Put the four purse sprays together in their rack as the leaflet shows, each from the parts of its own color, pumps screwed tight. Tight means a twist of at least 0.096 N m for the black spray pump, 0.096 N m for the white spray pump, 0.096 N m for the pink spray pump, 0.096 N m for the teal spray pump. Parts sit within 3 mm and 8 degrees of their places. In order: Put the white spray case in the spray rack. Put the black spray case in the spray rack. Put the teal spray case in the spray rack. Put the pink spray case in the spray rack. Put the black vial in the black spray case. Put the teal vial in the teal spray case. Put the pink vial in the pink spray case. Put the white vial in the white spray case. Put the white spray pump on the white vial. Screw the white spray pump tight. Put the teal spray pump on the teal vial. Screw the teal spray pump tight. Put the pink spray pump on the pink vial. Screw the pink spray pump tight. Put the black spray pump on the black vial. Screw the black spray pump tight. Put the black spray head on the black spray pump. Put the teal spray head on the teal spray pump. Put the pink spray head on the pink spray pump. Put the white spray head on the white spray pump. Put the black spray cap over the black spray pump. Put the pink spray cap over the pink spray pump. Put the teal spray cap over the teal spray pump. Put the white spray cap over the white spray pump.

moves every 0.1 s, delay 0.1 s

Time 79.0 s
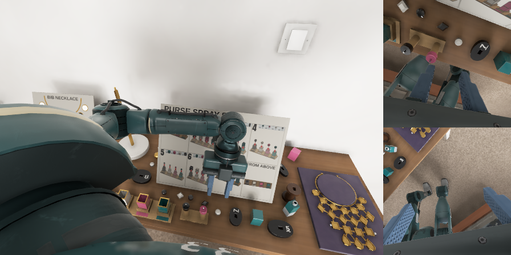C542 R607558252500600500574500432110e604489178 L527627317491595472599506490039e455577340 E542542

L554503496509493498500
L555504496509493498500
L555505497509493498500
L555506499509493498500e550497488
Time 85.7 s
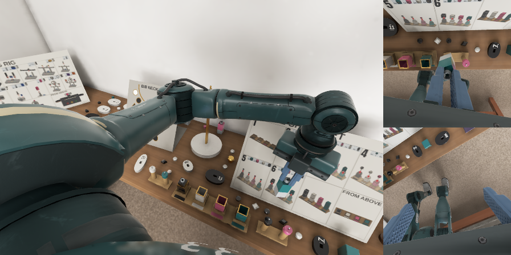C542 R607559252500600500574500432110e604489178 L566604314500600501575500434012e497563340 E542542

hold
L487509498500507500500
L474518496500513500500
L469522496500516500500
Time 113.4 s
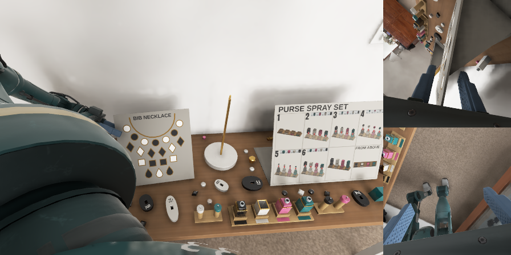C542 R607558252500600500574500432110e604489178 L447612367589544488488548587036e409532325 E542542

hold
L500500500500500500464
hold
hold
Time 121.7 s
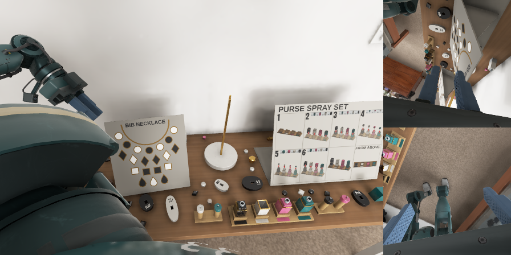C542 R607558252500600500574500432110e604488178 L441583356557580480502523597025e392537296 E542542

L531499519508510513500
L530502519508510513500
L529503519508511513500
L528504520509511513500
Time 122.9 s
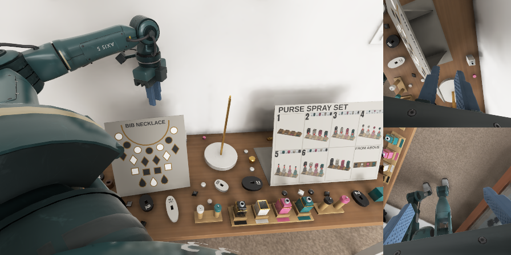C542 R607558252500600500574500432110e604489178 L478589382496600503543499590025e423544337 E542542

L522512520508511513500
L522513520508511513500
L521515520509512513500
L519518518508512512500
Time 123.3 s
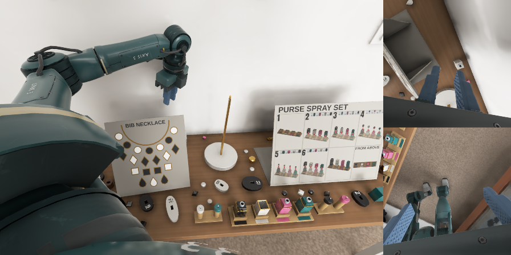C542 R607558252500600500574500432110e604489178 L487594390480597515556498583025e434547343 E542542

L516522516507510511500
L514525514507508510500e524506507
L512525510504504508500
L509522508501500506500
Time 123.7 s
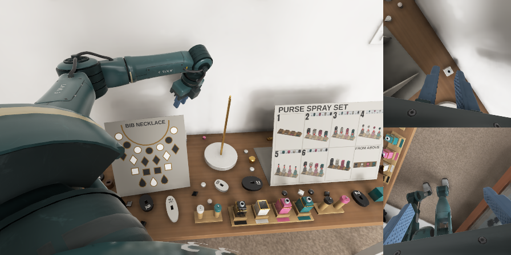C542 R607558252500600500574500432110e604489178 L494603397467590530568501573025e446551346 E542542

L507520508500498504500
L505519508500498503500
L504520506502499501500
L503521503504499499500
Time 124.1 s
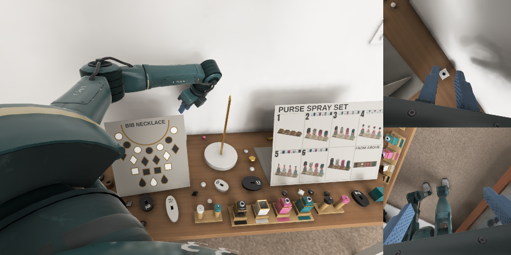C542 R607558252500600500574500432110e604489178 L498614401460587530567505574025e456555348 E542542

L500521501505499500500
L498521501505499501500
L497522501504500500500
L496521502503502500500
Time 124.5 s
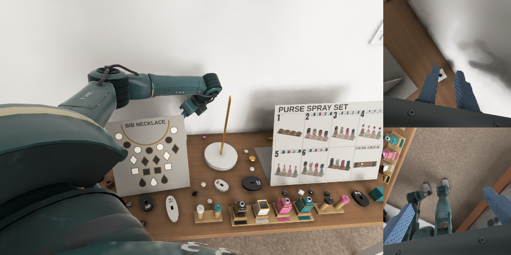C542 R607558252500600500574500432110e604489178 L498622402459584535566501576025e457558347 E542542

L496521501502502502500
L498520500501501503500
L500513499
hold
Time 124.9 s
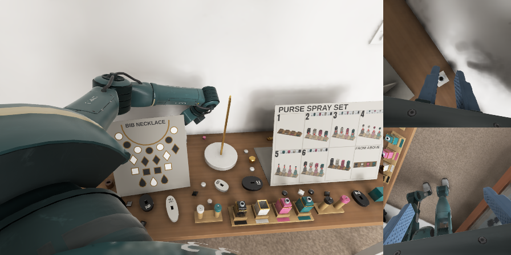C542 R607558252500600500574500432110e604489178 L497631402458582538567500574025e458562347 E542542

L500500500
hold
L500501500
L499505498500496500500
L498510497500491500500
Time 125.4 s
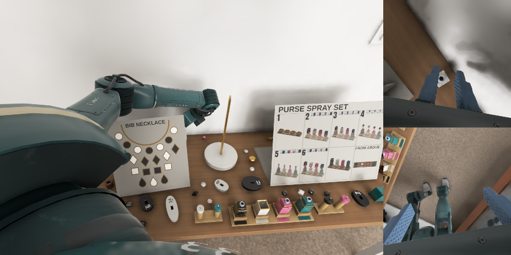C542 R607558252500600500574500432110e604489178 L497633402457582538566500575025e459563346 E542542

L499513497500491500500
L499513498500493500500
L499511499
L500507500
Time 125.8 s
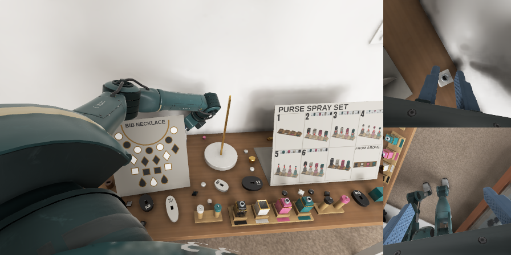C542 R607558252500600500574500432110e604489178 L496638401453582533558500582025e462565346 E542542

L500503500
L500501500
L500500500501500500475
hold
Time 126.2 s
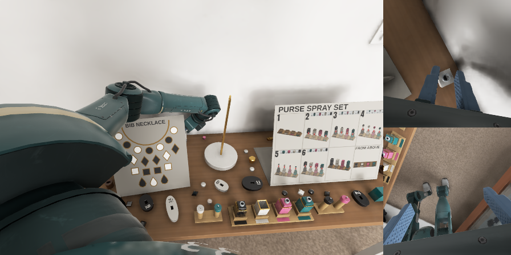C542 R607558252500600500574500432110e604489178 L496639401453582532557500582025e463566346 E542542

L500500500500500500500
hold
hold
hold
L500491500
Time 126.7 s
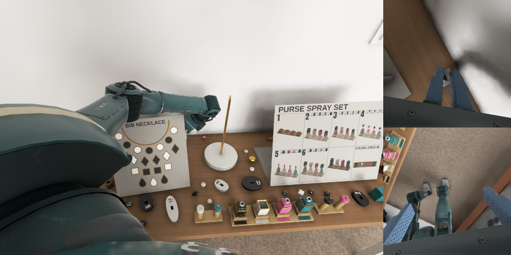C542 R607558252500600500574500432110e604489178 L496639401453582533557500582012e463566346 E542542

L500482500
L500478500
L500478500
L500478501
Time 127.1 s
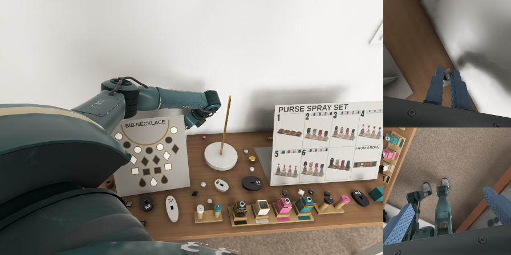C542 R607558252500600500574500432110e604489178 L496633401453582533557500582012e461563346 E542542

L500478501
L501479500500501500500
L501479501500503499500
L502478502500505499500
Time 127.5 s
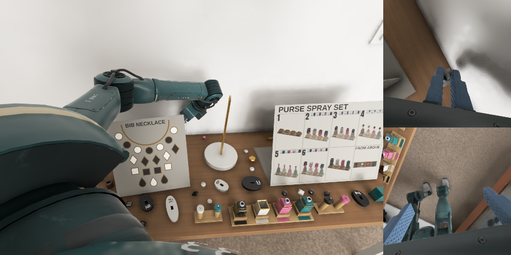C542 R607558252500600500574500432110e604489178 L496623401454582534558499581012e457558347 E542542

L504479503500506499500
L504479503501506499500
L502480502502505499500
L498480500502504499500
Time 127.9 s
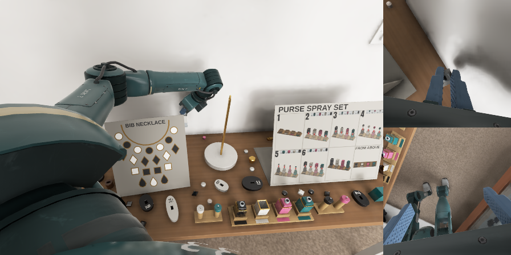C542 R607558252500600500574500432110e604489178 L497614402458583538564498577012e455555348 E542542

L494482496500504500500
L494482493500506499500
L495481492501506498500
L493478491500506499500
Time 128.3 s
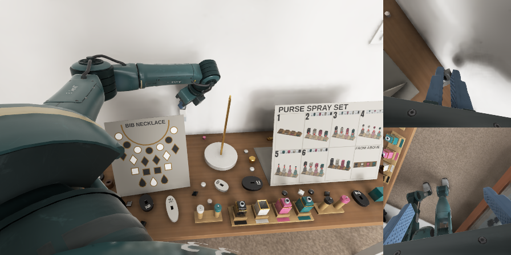C542 R607558252500600500574500432110e604489178 L496606401462583542570496571012e448552347 E542542

L492474490499507500500
L499469487499511501500
L510467483499515501500
L522473480499517500500
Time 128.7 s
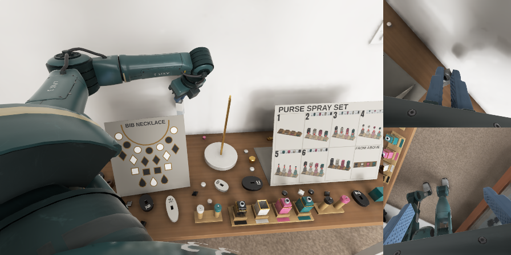C542 R607558252500600500574500432110e604489178 L494594396469583547579495562012e440547345 E542542

L531479478499518500500
L535486475499518501500
L538492472499518500500
L538498470499518500500
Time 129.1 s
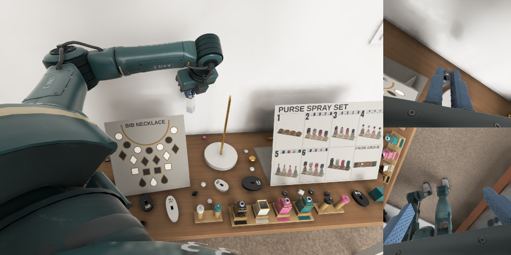C542 R607558252500600500574500432110e604489178 L508584384483583553594496535012e444545346 E542542

L537502468499519500500
L536507464499519500500
L533511462499518501500
L531515459499517501500
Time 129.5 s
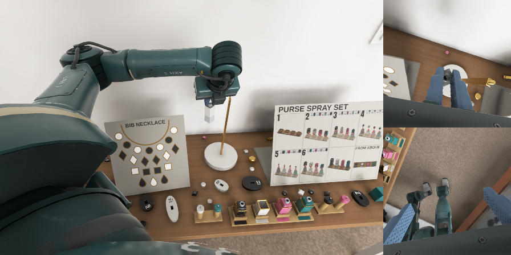C542 R607558252500600500574500432110e604489178 L523586369498584555600497508012e451547348 E542542

L528519457499516500500
L524522457500516500500e519506502
L522523457500515500500e522509501
L521524457500514500500
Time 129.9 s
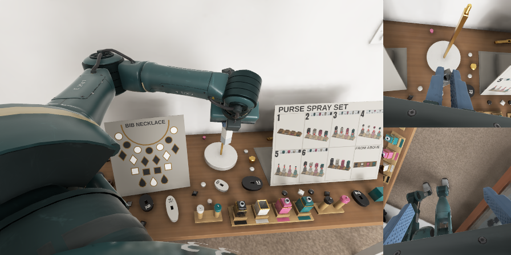C542 R607558252500600500574500432110e604489178 L534593353509584554599498486012e458549349 E542542

L521525457500513501500
L522525458500513500500
L523524459500512500500
L526522459500511500500
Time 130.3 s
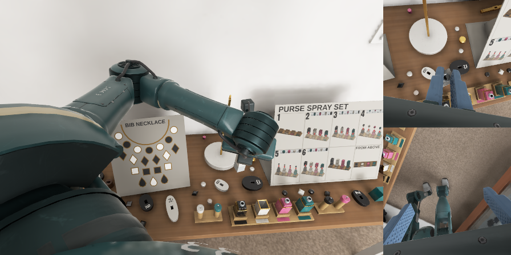C542 R607558252500600500574500432110e604489178 L543603334520583551594499466012e470556348 E542542

L529520461500511500500
L528518465501510500500
L524515471501508500500
L515508483500505499500
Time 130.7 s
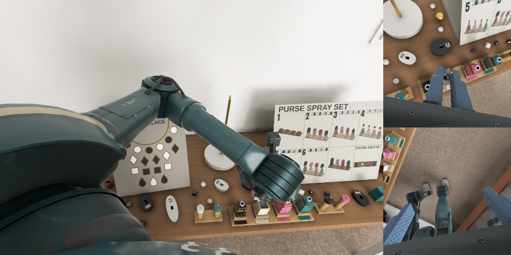C542 R607558252500600500574500432110e604489178 L557613316528583548587500450012e490563342 E542542

L505502494
hold
hold
L502503505500499500500
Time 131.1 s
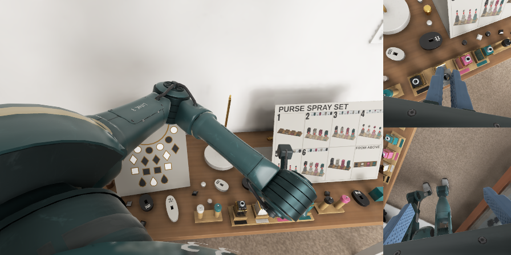C542 R607558252500600500574500432110e604489178 L559615313530583547585499448012e492564342 E542542

L505506509
L505508511500499500500
L505508510500499500500
L504510507
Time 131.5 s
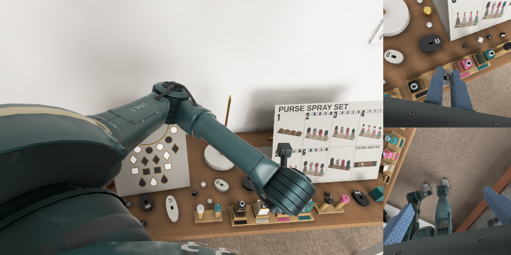C542 R607558252500600500574500432110e604489178 L561617316529583548586499449012e491564342 E542542

L503512505
L502511503
L501509501
L500507499
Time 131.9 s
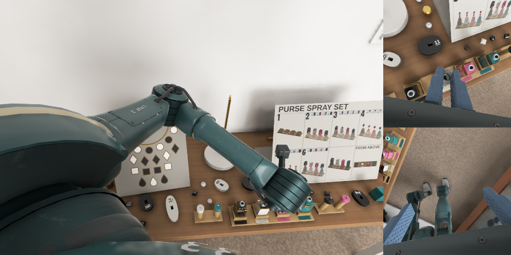C542 R607558252500600500574500432110e604489178 L562622319529583548586499449012e490566341 E542542

L500507500
L500508500
L500508500
hold
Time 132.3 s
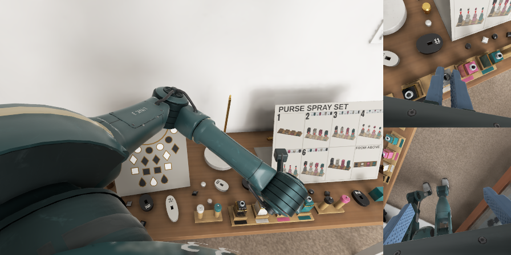C542 R607558252500600500574500432110e604489178 L562625318529583548586499449012e490567341 E542542

hold
hold
L500509500
L500519500
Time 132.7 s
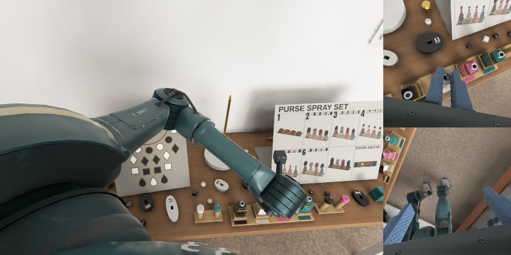C542 R607558252500600500574500432110e604489178 L562626318529583548586499449012e490568341 E542542

L499523500
L499522500
L500515500
L500509499
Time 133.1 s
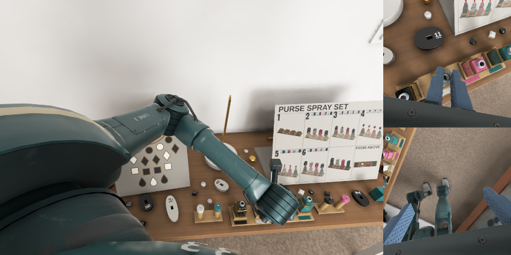C542 R607558252500600500574500432110e604489178 L562635319529583548586499449012e490572339 E542542

hold
hold
hold
L500503500499500500516
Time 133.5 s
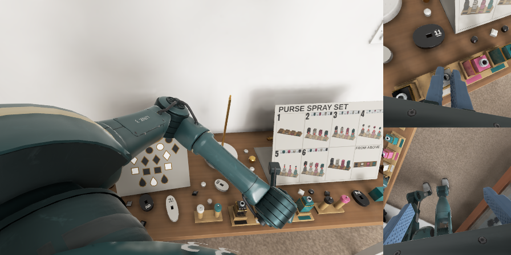C542 R607558252500600500574500432110e604489178 L562636318529583548586499449012e491572339 E542542

hold
L500503501
hold
hold
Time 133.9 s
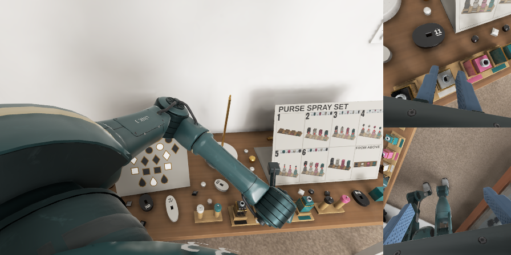C542 R607558252500600500574500432110e604489178 L562637318529583548586499449028e490573339 E542542

hold
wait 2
L500489500
L499478500500501501500
L492471499496504504500
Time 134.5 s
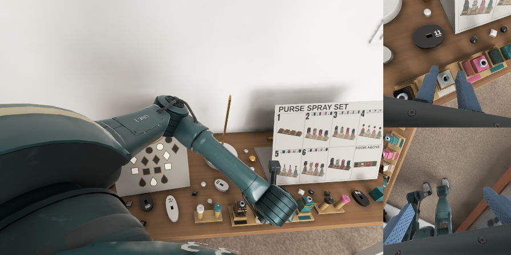C542 R607558252500600500574500432110e604489178 L562632318529583547586499449028e490570340 E542542

L482472497492507508509
L471480497491509510500
L462490496490510510500
L458499496490510509500
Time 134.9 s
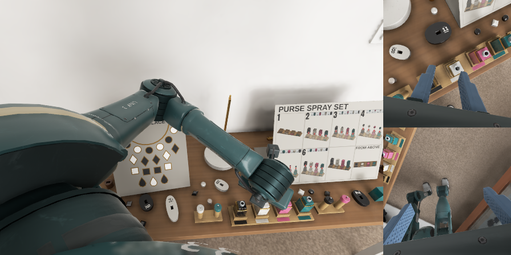C542 R607558252500600500574500432110e604489178 L552624317524591535580502440037e484564344 E542542

L457504496490510509500
L457507496490510510500
L457508496490510510500
L457510496491510510500
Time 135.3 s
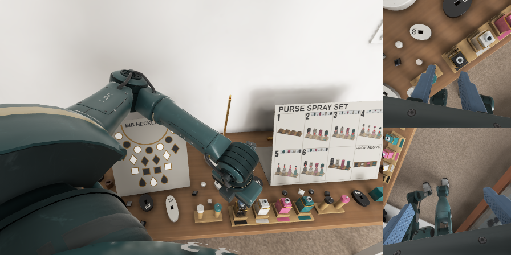C542 R607558252500600500574500432110e604489178 L534626316515597518569503427037e467559348 E542542

L458512495491510510500
L460513496491509509500
L465512497492508508500
L480507498495505505500
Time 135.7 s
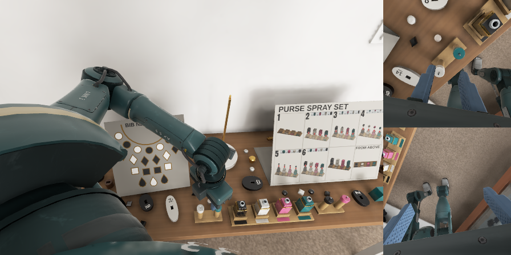C542 R607558252500600500574500432110e604489178 L516631314503600504557501418037e452557347 E542542

L494503499
hold
L500500500
L500503500
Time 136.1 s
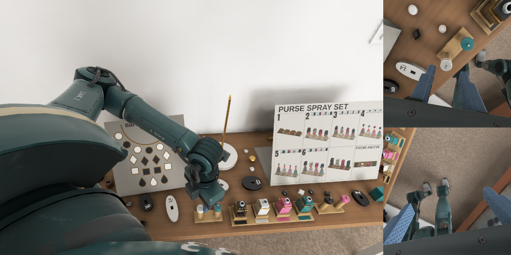C542 R607558252500600500574500432110e604489178 L513632314500600500555500416037e448557346 E542542

L499518500
L498531500500500501500
L498525500
L499512500
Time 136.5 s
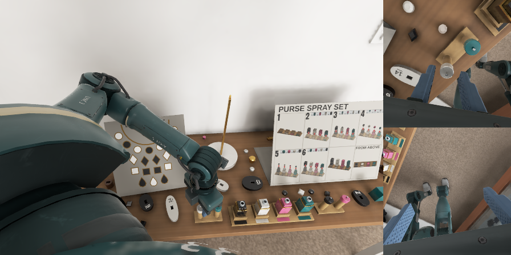C542 R607558252500600500574500432110e604489178 L512641314499600500555501416037e450561345 E542542

L501504500
L500501500
hold
L500500500500500500463
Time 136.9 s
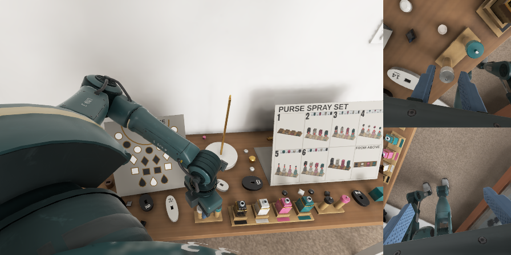C542 R607558252500600500574500432110e604489178 L512643314499600501555501416037e450562345 E542542

hold
hold
hold
hold
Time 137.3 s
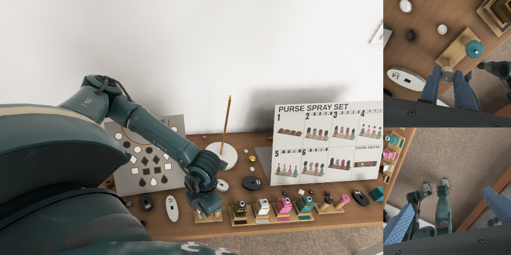C542 R607558252500600500574500432110e604489178 L512643314499600501555501416022e450562345 E542542

hold
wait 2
L500486500
L500471500
L503460501
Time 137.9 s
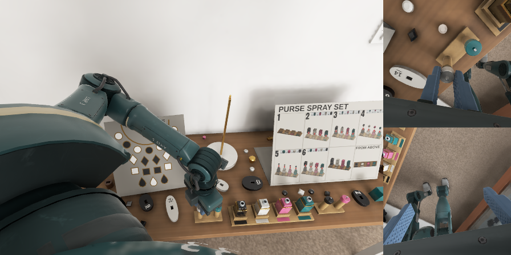C542 R607558252500600500574500432110e604489178 L512638314499600501555501416021e449561345 E542542

L507457501
L519462502
L533471502
L543481503
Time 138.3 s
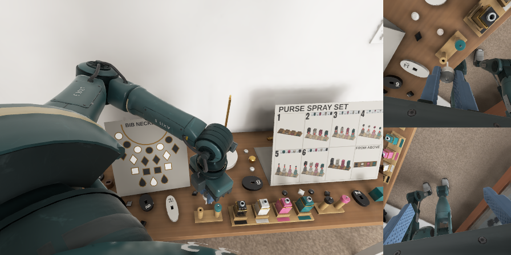C542 R607558252500600500574500432110e604489178 L518621314500600501555501416021e451554347 E542542

L547489503
L548493504
L548496504
L549499503
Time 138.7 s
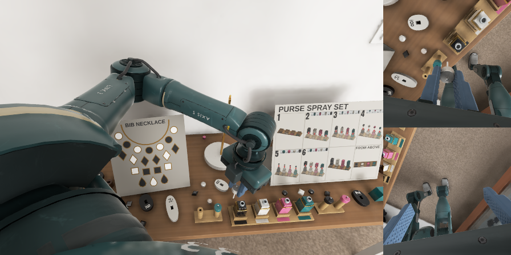C542 R607558252500600500574500432110e604489178 L541616315499600500555501416021e474554348 E542542

L547502503
L543504503
L536505503
L521504502
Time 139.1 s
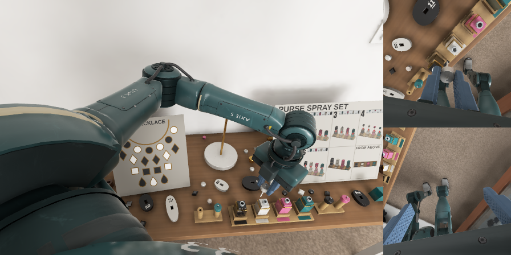C542 R607558252500600500574500432110e604489178 L558617316499600500555501416021e488555345 E542542

L507501501
hold
hold
L500508500
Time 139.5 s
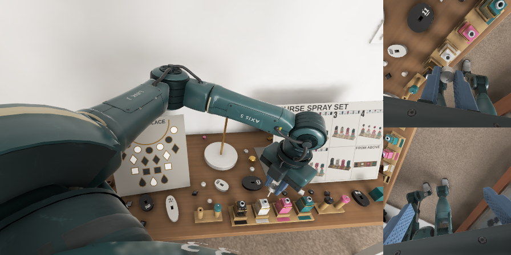C542 R607558252500600500574500432110e604489178 L561618317499600500555500416021e492555344 E542542

L500516499
L500516499
L500511500
L500508500
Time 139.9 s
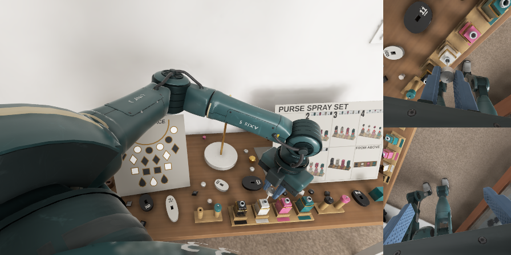C542 R607558252500600500574500432110e604489178 L561624316499600500555500416021e492558343 E542542

L500507500
L500506500
L500505500
L500503501
